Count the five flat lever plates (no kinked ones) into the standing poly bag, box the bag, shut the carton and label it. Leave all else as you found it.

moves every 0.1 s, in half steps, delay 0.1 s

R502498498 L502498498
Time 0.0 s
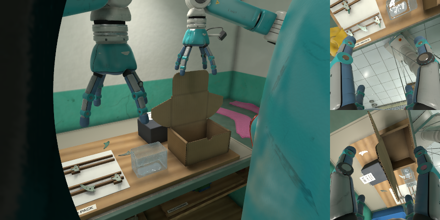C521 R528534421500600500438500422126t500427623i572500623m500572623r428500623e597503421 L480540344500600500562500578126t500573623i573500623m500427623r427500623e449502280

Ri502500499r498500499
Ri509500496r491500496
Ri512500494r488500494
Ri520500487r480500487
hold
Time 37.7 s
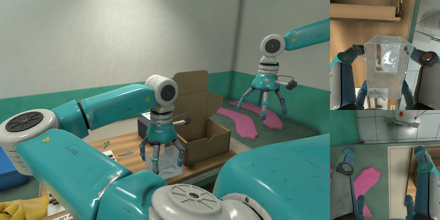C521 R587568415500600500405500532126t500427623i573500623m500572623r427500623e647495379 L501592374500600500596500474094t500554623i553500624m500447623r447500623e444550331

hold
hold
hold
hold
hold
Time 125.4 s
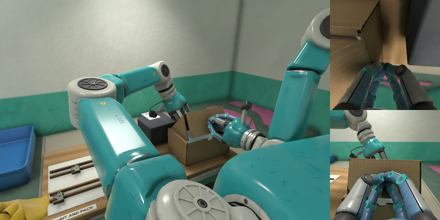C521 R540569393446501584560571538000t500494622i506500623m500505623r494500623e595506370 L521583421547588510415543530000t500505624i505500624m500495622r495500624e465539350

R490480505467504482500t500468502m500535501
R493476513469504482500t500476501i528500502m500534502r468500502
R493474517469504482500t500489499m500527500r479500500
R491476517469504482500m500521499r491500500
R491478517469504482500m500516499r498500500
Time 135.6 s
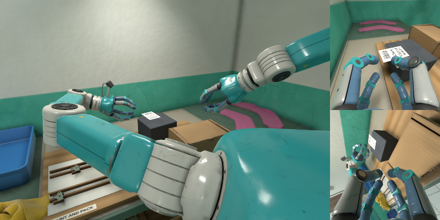C521 R535556397435562544497556417018t500484623i516500623m500515623r485500623e636497356 L469580443593529524538432437036t500525623i525500623m500475623r475500623e442556361

L504498500
hold
hold
hold
L516500505t500495500i495500500m500505500r504500500
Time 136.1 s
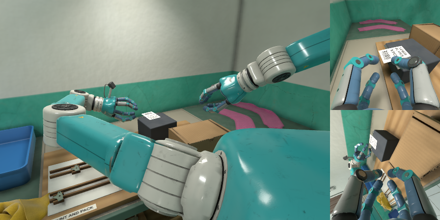C521 R535556397435561545496556417018t500484623i516500623m500515623r485500623e635497356 L470580443592529524538432437036t500525623i525500623m500475623r475500623e442557361

L533506510r505500500
L537510509t500495500i494500500m500506500r505500500
L531510506t500495500i494500500m500506500r505500500
L524508504t500495500i494500500m500506500r505500500
L518504503t500495500i494500500m500506500r505500500
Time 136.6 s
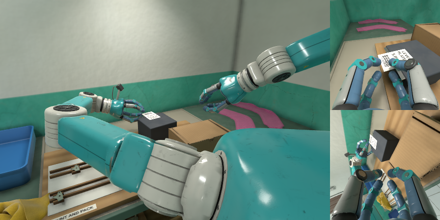C521 R535556397435561545496556417018t500484623i516500623m500515623r485500623e635497356 L477583445592529524538432437022t500518623i518500624m500482624r481500623e442558362

L512502501t500495500i494500500m500506500r506500500
L506500500t500495500i494500500m500506500r506500500
Lt500495500i494500500m500506500r506500500
Lt500495499i493500499m500507499r506500499
Lt500495499i493500499m500507499r506500499
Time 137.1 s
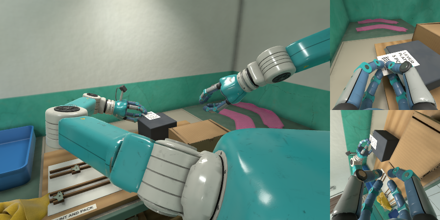C521 R535556397435561545496556417018t500484623i516500623m500515623r485500623e635497356 L480584446592529524538432437006t500510623i510500624m500490624r489500624e442558362

Lt500496500i498500499r506500500
Lt500500499m500503499r505500500
L502494498t500494497i489500494m500511494r509500495
L500484498t500484489i474500483m500526482r522500483
L500472498t500480486i470500477m500530476r527500477
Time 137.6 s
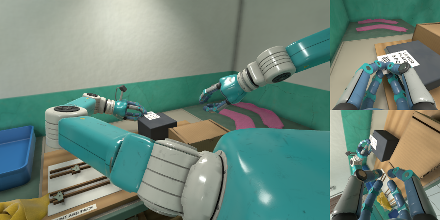C521 R535556397435561545496556417018t500484623i516500623m500515623r485500623e635497356 L480584446592529524538432437002t500508623i507500624m500493624r493500624e442558362

L500466496i472500479r526500479
L504462494t500483488i473500479r525500480
L509464489502500500500m500528478r524500481
L517468483504500502500e486474479
L530476472506502504500e484470469
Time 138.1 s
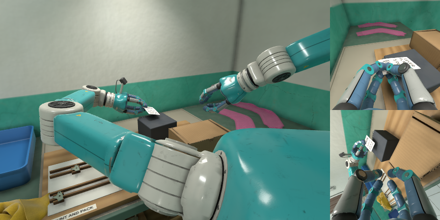C521 R535556397435561545496556417018t500484623i516500623m500515623r485500623e635497356 L481576444592529525538433436000t500506622i506500623m500494623r494500622e441554360

L545480460510504503500
L556486450512504505500
L564488443513506507500
L568484443513506507500
R500496498 L568480445512506505500
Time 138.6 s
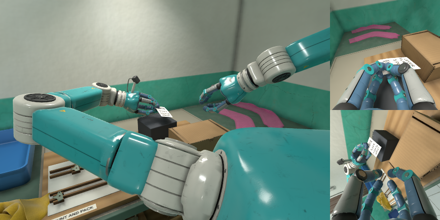C521 R535556397435561545496556417018t500484623i516500623m500515623r485500623e635497356 L498572430592532524539443428000t500506622i506500623m500494623r494500622e435545347

L568480445512506505500
L570482445514506505500
L570482443514506505500
R500502498 L566484439513506507500m499528477r524500482
R502524498500498500500e494508504 L562486441513504507500
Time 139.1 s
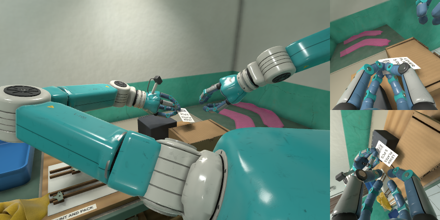C521 R535556397435561545496556417018t500484623i516500623m500515623r485500623e635497356 L515568417591534523538454420000t500506622i506500623m500494623r494500622e434540341

R504548498e495520514 L556490446512504505500
R504552498500498500500e500530524 L543500461508504503500
R504542500e504530526 L528506476504504502500
R504522500e503518516 L515506489
L506500496502500500500
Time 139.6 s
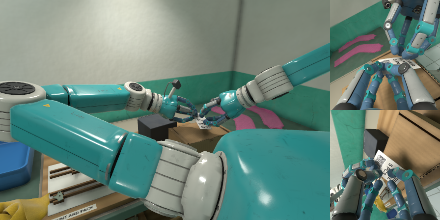C521 R536568397434561543497556417018t500484623i516500623m500515623r485500623e635502360 L527568406591535523536462415000t500506622i506500623m500494623r494500622e433538338

R500496498 Lt500484489m499529476r523500482
hold
hold
hold
R500502502 L500506504
R502510506 L501516508
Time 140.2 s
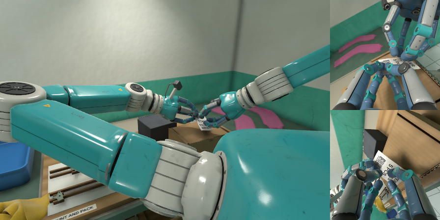C521 R536568397434561544497556417018t500484623i516500623m500515623r485500623e635503361 L527569406591535524537462415000t500506622i506500623m500494623r494500622e433538338

R502516506 L500520506
R500520502 L500518502
R500522498 L498510498
R500522498 L498506498m499529476r523500483
R500520500e499516512 Lm499529475
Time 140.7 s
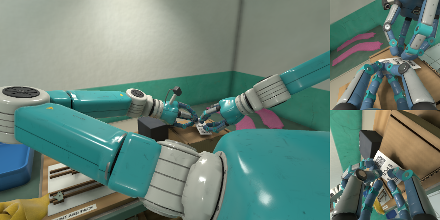C521 R536574398434561544497556417018t500484623i516500623m500515623r485500623e635508365 L527574407591535523537462415000t500506622i506500623m500494623r494500622e433541340

R500516500e497514508 Lm499529475
R498514498e499514508 Lm499529475e502494502
R498512496 Lm499529475
R500506496 L500496500m499529475
R500506496m500503501 Lt499481487i470500475m499532471r526500480
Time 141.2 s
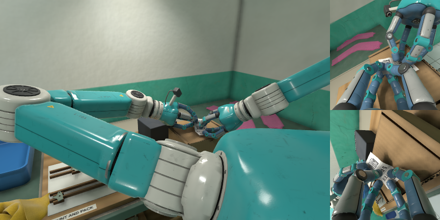C521 R536578399434561544497556417015t500484623i515500623m500513622r485500623e635512367 L527574407591535523537462415000t500506622i506500623m500494623r494500622e434540340

Rm500504502 Lt499483488i471500477m499531473r524500482
Rm500505502 Lt499483488m498531473
Ri503500501m500506503 Lt500486491i476500483m499526480r520500486
Rm500507503 L500492500t500495497i491500495m499510494r507500496
Ri504500501 L498492500t500501500i501500500m500499500r499500500
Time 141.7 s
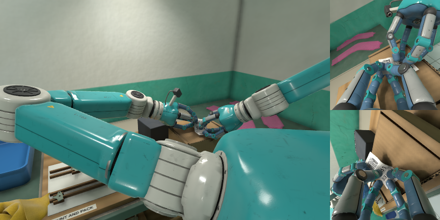C521 R536579398434561544497556417014t500484623i514500622m500512622r485500623e635512368 L527575407591535523537462415000t500506622i506500623m500494623r494500623e434540340

Ri504500502m500508503 L496494506t500502500i502500500m500498500r498500500
Ri505500502m500509503 L493494515t500503500i503500500m500497500r498500500
Rm500509503 L488492523t500504499i503500499m500496499r497500499
Ri507500503 L484492527t500509500i511500499m500487499r490500499
L484490529i511500499m500487499r489500499
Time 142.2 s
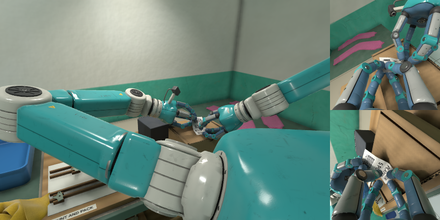C521 R536579398434561544497556417017t500484623i513500622m500515623r485500623e635512368 L526574410591535524537462415006t500510622i510500623m500491623r489500623e434541342

Rm500507503 L484488527i508500500m500492500r490500499
Ri506500502 L489492515t500502501i503500501m500497501r492500500
L496496504
Lr498500501
Lr500500501
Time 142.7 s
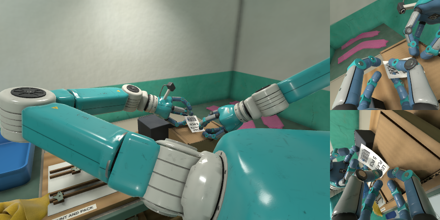C521 R536579398434561544497556417017t500484623i515500623m500515623r485500623e635512368 L523572416591535523537462415024t500518623i519500623m500481623r477500622e434542344

Ri506500503 Lr502500501
Rm500508503 Lr503500501
Ri507500503
Lr503500500
Ri507500502 Lr503500500
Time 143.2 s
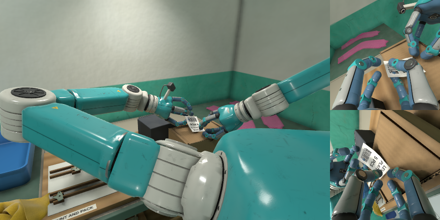C521 R536579398434561544497556417018t500484623i515500623m500515623r485500623e635512368 L523572416591535524537462415024t500518623i519500623m500481623r478500624e434542344

hold
Lr502500500
Lr502500499
R500498498i507500502
R500486498 L500494500
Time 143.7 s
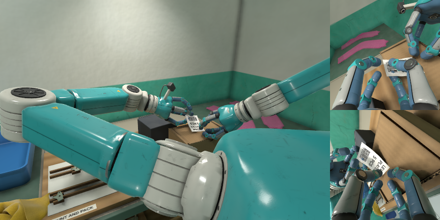C521 R536579398434561544497556417018t500484623i515500623m500516623r485500623e635512368 L523572416591535524537462415024t500518623i519500623m500481623r482500623e434542344

R500474498i507500502m500507502 L500490498
R500466498i501500500m500501500e499472482 L502488494500498500500
R500472498i496500499m500495498e499474484 L505492486500494500500r499500500
R500484500i495500498m500494498e499486490 L510496479500490500500
R500492500i495500499m500495498 L512500475500486500500
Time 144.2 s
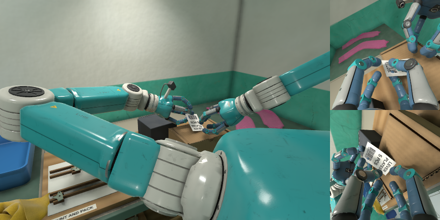C521 R536573398434561544497556417023t500484623i520500625m500521625r485500623e635507364 L523571415590535525539462416024t500518623i519500623m500481623r483500623e434541343

L512502475500486500500
L510502477500488500500
L509502483500492500500r499500501
R500496500 L505500490
hold
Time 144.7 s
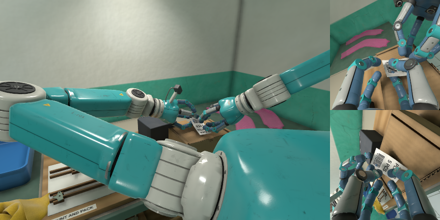C521 R536573398434561544497556417018t500484623i516500624m500516623r485500623e635507364 L526572409587535535548462421024t500518623i519500623m500481623r482500623e433538337

hold
hold
R500506498
R500514500 Lr500500499
R500516500
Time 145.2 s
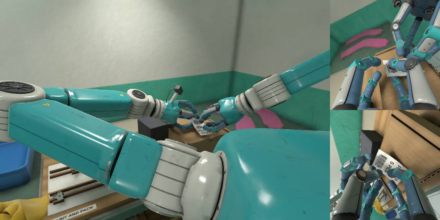C521 R536573398434561544497556417018t500484623i515500624m500516623r485500623e635507364 L526573409587535535548462421024t500518623i519500623m500481623r481500624e433537337

R500516500 Lr500500499
R500516500
R500514500
R500510498
R500510496i501500500 Lr501500500
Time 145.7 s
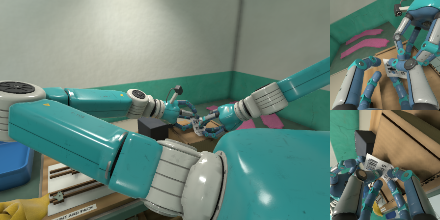C521 R536578399434561544497556417017t500484623i515500623m500515623r485500623e635512368 L527573409587535535548462421024t500518623i519500623m500481623r481500623e433538337

R500510496
R502510496i504500501
Ri505500502m500504502
Ri506500502m500505502 Lr502500500
Ri507500502
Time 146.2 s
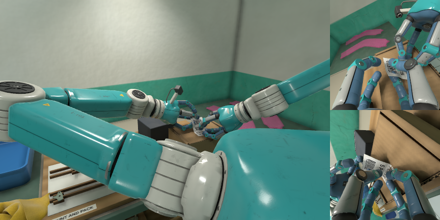C521 R536579399434561544497557418014t500484623i512500622m500512622r485500623e636514368 L527573409587535535548462421024t500518623i519500623m500481623r481500623e433538337

Ri508500503m500506503
Ri509500503m500507503
Rm500508503
R500510498i510500503
R500512498i511500504m500509504
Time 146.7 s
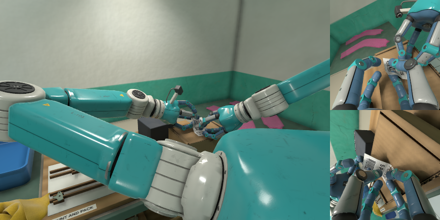C521 R536579399434561544497557418014t500484623i512500621m500512622r485500623e636514368 L527573409587535535548462421024t500518623i519500623m500481623r481500623e433538337

R500514498i512500504m500510504e496506502
Rm500511504 L498498502
Ri513500504 L496498504
Ri514500505m500512505 L494498506
Ri515500505m500513505 L491498509
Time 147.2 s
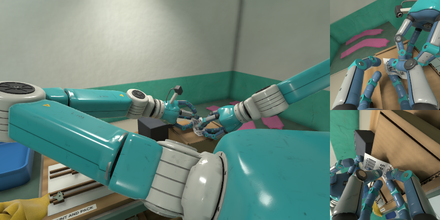C521 R536579399434561544497557418014t500484623i512500621m500512622r485500623e635513368 L526573409587535535548462421024t500518623i519500623m500481623r481500624e433538337

L489498511r503500499
Ri516500505m500514505 L489498511r505500498
Ri517500505m500515505 L489498511r507500497
Rm500516505 L489496509r509500496
Ri518500506 Lr510500496
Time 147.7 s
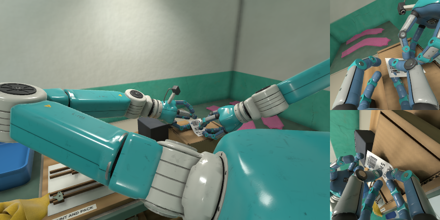C521 R536579399434561544497557418015t500484623i512500622m500513622r485500623e635513368 L525573411587535535547462421024t500518623i519500623m500481623r476500625e433539338

Ri519500506m500516505 Lr511500495
R502516498i519500506m500517505 L494496504r512500495
Ri519500506 Lr512500495
Ri520500506m500517505 Lr512500495
hold
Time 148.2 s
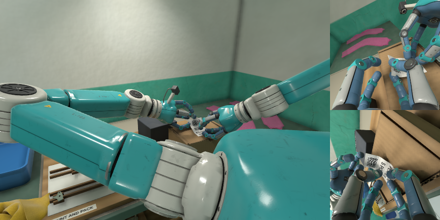C521 R536579399434560544497557418016t500484623i513500622m500514622r485500623e635513368 L524573412587535535547462421024t500518623i519500623m500481623r480500623e433539338

Ri521500505m500517505 Lr499500501
Rm500517505 Lr494500503
Rm500518505 L496496506
Ri522500506 L491494513
L489494517r498500501
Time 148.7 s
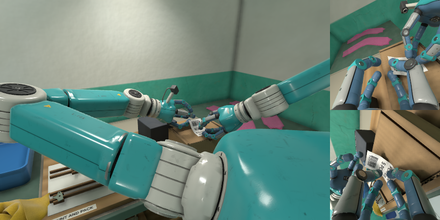C521 R536579398434560544497557418016t500484623i514500622m500515623r485500623e635513368 L523573412587535536548462421024t500518623i519500623m500481623r483500623e433539338

Ri522500506 L489492519
Ri523500506m500518505 L495484514494500502500r499500500
Rm500518505 L499472508484502507500
L506472498477504512500
Ri524500506m500518505 L517478487471504516500
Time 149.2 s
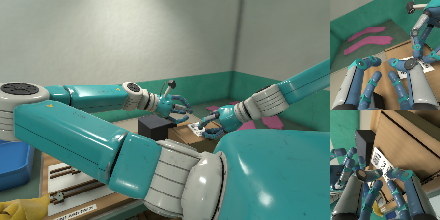C521 R536579398434560544497557418017t500484623i514500623m500515623r485500623e635513368 L521570416586539533548459422024t500518623i519500623m500481623r482500623e434539340

L526488478469504516500
L530496474471504514500
Ri525500506m500518505 L530500472475504512500
L528502472477504512500e512490525
Rm500519505 L519502481483504509500
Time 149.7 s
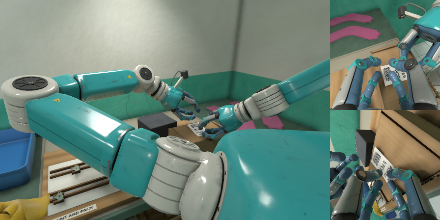C521 R536579398433560544497557418017t500484623i514500623m500515623r485500623e635513368 L528568410580557517552447433024t500518623i519500623m500481623r481500623e437537347

L507500491
Ri525500505m500518505
hold
hold
Ri526500505
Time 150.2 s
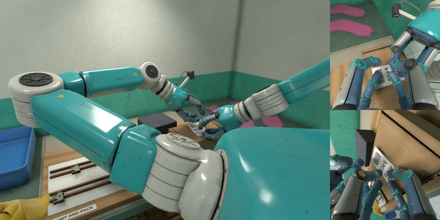C521 R536579398433560544497557418018t500484623i515500623m500516623r485500623e635513368 L530569407578562511553444436024t500518623i519500623m500481623r481500623e438536350

hold
L500498502
hold
hold
L498498502
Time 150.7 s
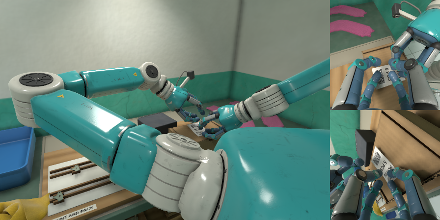C521 R536579398433560544497557418018t500484623i515500623m500516623r485500623e635513368 L530569407578562511553444436024t500518623i519500623m500481623r481500623e438536350

L496510502
Ri526500506m500517505 L496522504
L494526504
L494526506
L496524504
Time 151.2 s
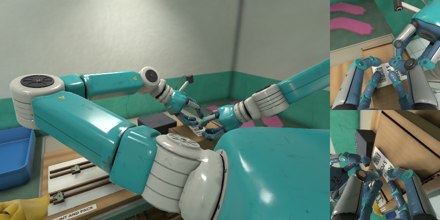C521 R536578398433560544497557418018t500484623i515500623m500516623r485500623e635513368 L530573408578562511553444436024t500518623i519500623m500481623r481500623e438538350

L498522502
L498518502
L498514502
Rm500516504 L500516502
R502520500 L500518502r497500502
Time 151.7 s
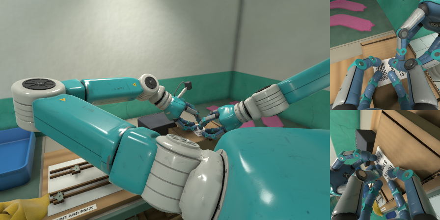C521 R536578398433560544497557418019t500484623i516500623m500517624r485500623e635513368 L529578408578561511553445436021t500518623i519500623m500484622r484500622e438539350

R502514502m500515504 Lm500495502r496500502
R502506502 Lm500493503r495500503
R502496502m500514503 Lm500492503r494500502
R506490504i522500504m500511502 Lm500491504r493500503
R525488508i517500502m500506501e519484489 Lm500490504r492500503
